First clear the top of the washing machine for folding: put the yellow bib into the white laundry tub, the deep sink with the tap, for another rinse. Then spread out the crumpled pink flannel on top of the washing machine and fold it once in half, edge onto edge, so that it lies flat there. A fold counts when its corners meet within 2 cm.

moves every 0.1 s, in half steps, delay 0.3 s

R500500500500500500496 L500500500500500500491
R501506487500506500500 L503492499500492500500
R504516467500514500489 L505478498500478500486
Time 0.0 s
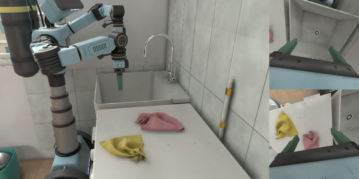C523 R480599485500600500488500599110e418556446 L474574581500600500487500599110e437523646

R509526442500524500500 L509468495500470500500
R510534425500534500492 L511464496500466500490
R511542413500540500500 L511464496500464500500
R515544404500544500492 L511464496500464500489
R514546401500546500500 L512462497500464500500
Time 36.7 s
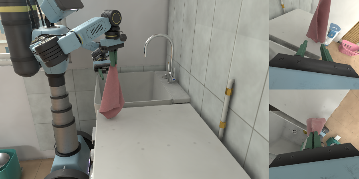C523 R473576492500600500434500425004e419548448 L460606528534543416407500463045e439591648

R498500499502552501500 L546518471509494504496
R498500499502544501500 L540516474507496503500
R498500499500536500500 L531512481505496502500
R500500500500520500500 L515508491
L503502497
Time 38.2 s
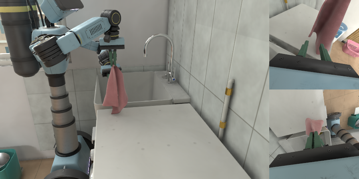C523 R473576492500600500400500490004e419548448 L474611519536550422409500458038e442587636

hold
hold
hold
hold
hold
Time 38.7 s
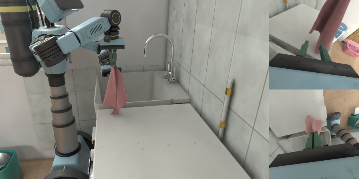C523 R473576492500600500400500490004e419548448 L474611519536550422409500458038e442587636

hold
hold
hold
hold
hold
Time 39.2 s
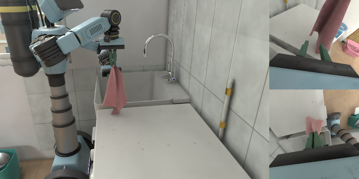C523 R473576492500600500400500490004e419548448 L474611519536550422409500458038e442587636

hold
hold
hold
hold
hold
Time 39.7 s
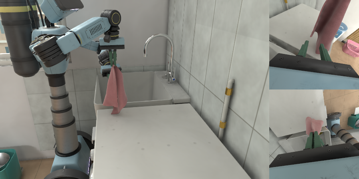C523 R473576492500600500400500490004e419548448 L474611519536550422409500458038e442587636

hold
hold
hold
hold
hold
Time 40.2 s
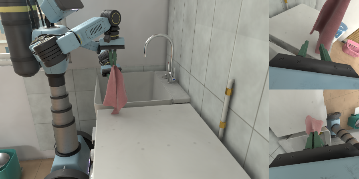C523 R473576492500600500400500490004e419548448 L474611519536550422409500458038e442587636

hold
hold
hold
hold
hold
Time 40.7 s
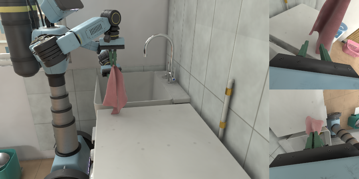C523 R473576492500600500400500490004e419548448 L474611519536550422409500458038e442587636

hold
hold
hold
hold
hold
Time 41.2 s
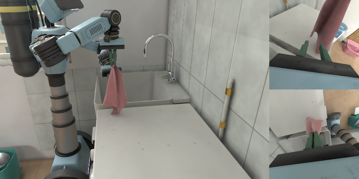C523 R473576492500600500400500490004e419548448 L474611519536550422409500458038e442587636

hold
hold
hold
hold
hold
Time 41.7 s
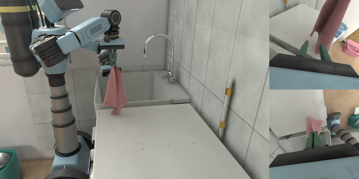C523 R473576492500600500400500490004e419548448 L474611519536550422409500458038e442587636

hold
hold
hold
L503500497500500500503
L516506483500504500500
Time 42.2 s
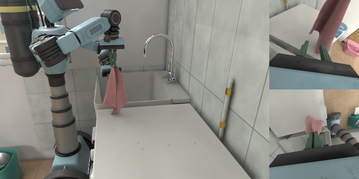C523 R473576492500600500400500490004e419548448 L474611519536550422409500458038e442587636

L529514465500508500500
L539522454500510500500e506470448
L541522448500510500500
L535522452500508500500
L524522456500504500503
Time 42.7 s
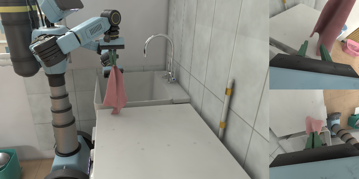C523 R473576492500600500400500490004e419548448 L476612517535550421409500459041e442585632

L517520464
L510516474
L507510485
hold
L500500500
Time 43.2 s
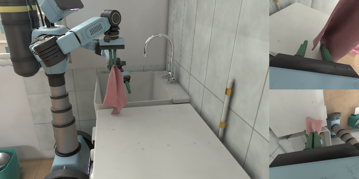C523 R473576492500600500400500490004e419548448 L485619503529550419406499466044e441581616

hold
hold
hold
L500500500500500500460
L500500500500500500460
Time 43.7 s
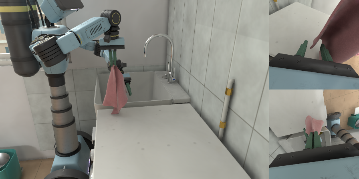C523 R473576492500600500400500490004e419548448 L486620501529550419406499466044e440581613

L500500500500500500460
L500500500500500500472
hold
hold
hold
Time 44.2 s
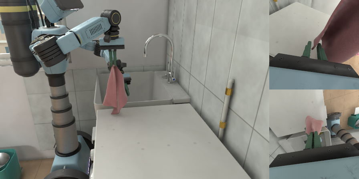C523 R473576492500600500400500490004e419548448 L486620501529550419406499466013e440581613

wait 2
R510492492 L508490506499498497500
R524486480 L516476514498498495500
R535482472498500499500 L522466519499498493500
R543480469e511486509 L525460518500496491500
R548480467499498497500 L528452520500496491500
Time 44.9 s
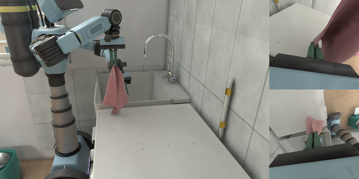C523 R474575491500600501400500490004e419547448 L487618502531550419406501465003e440581614

R551482464 L530448520498496490500
R557486462499498497500 L534446522499494488500
R561492462497498497500 L535444520499494488500
R563500463497498497500 L536446518499494488500
R565506464499498497500 L536450518500494487500
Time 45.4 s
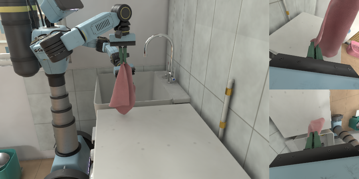C523 R487570482501600500401501489004e424544451 L495606507538546420408508461003e443576619

R563514467499498497500 L536452517498494486500
R564520470497498497500 L534456513497494488500e505474504
R561526473497498497500 L531460510499494488500e503476499
R558530478 L530466507499496488500
R552530482500498496500 L527470503498496490500
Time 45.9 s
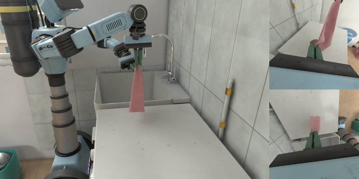C523 R504571472502600499401502486004e433542459 L504592512547540421412518456003e445569622

R547530484 L525474503499496493500
R541526488 L520476500499496493500
R533520491 L516482503499496493500
R516512494498500499500 L509490504
L504496502
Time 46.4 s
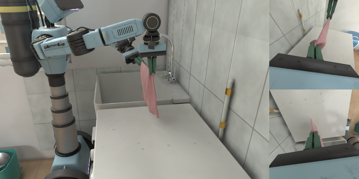C523 R518579466504600499401504484004e443543469 L512583513553534423415525453003e445565621

R500500496
hold
hold
R500500500498500499500
hold
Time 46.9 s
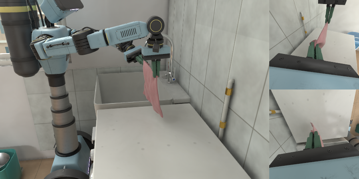C523 R521581465505600499401504484004e447544474 L513581513555533423417527452003e445564619

hold
hold
hold
hold
hold
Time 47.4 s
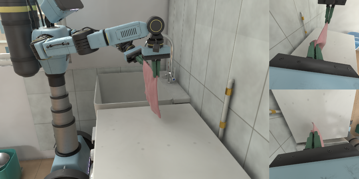C523 R522581466505600498401504484004e447544474 L513581513555533423417527452003e445564619

hold
hold
hold
hold
hold
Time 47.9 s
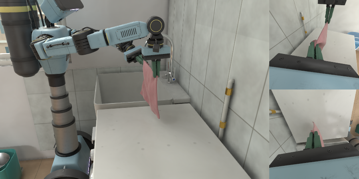C523 R522581466505600498401504484004e447544474 L513581513555533423417527452003e445564619

hold
hold
hold
hold
hold
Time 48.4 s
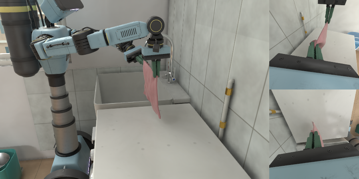C523 R522581466505600498401504484004e447544474 L513581513555533423417527452003e445564619

hold
hold
hold
hold
hold
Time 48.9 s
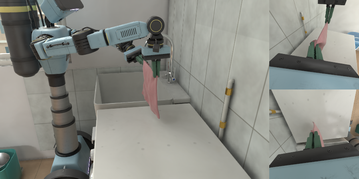C523 R522581466505600498401504484004e447544474 L513581513555533423417527452003e445564619

hold
hold
hold
hold
hold
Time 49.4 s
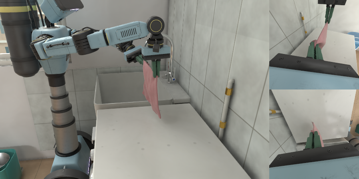C523 R522581466505600498401504484004e447544474 L513581513555533423417527452003e445564619

hold
hold
hold
hold
hold
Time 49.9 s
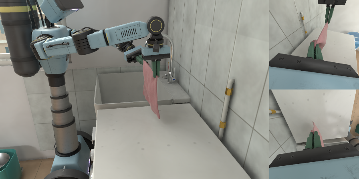C523 R522581466505600498401504484004e447544474 L513581513555533423417527452003e445564619

hold
hold
hold
hold
hold
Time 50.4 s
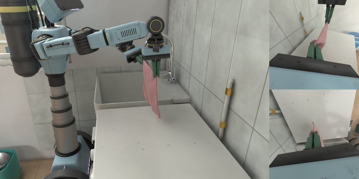C523 R522581466505600498401504484004e447544474 L513581513555533423417527452003e445564619

hold
hold
hold
hold
hold
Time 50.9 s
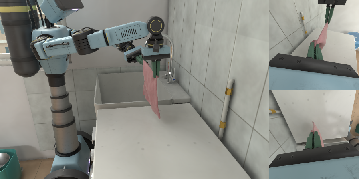C523 R522581466505600498401504484004e447544474 L513581513555533423417527452003e445564619

hold
hold
hold
R499502497 L499504502
R495522498501500503500 L495522502
R490546498502500505500 L491546500
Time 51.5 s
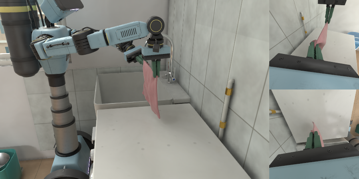C523 R522581466505600498401504484004e447544474 L513581513555533423417527452003e445564619

R480566495502502505500 L486566498501502503500
R469574495502502505500 L474576495503502508500
R456572491 L457576494509502513500
R445566490 L444570492515504516500
R437562489e439522437 L438566492514504517500e498510504
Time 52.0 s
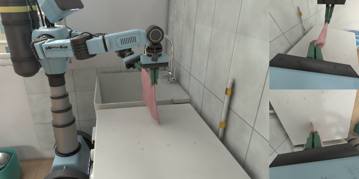C523 R519592465501600499401501484004e445548470 L511592512554534423416526453003e444570619

R435560488e435516444 L436562491510504516500
R434558490502500501500 L436560491509506515500
R432558489 L433560492509506515500
R432558489 L434558490508504512500
R434558490 L434560490508504512500
